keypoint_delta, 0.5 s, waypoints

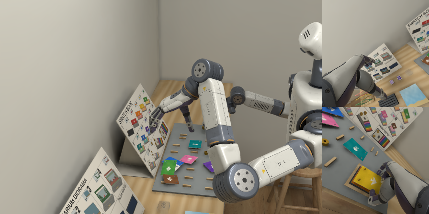R 253 977 1799, 4 100 7, -98 2 21, 33, tips 16 14 110, 16 79 111, 7 45 62, -10 43 56, -22 42 51. L 26 601 1132, 0 100 0, 98 0 -19, 96, tips 15 12 123, 21 -106 124, 4 -106 125, -13 -107 122, -28 -104 102. Base. Camera 1015, -1 42 91, 100 2 0

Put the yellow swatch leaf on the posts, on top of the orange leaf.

R501517504484500497515499490t500503500i500496499m500500500r500500500l501500500 L500500500 B500500500
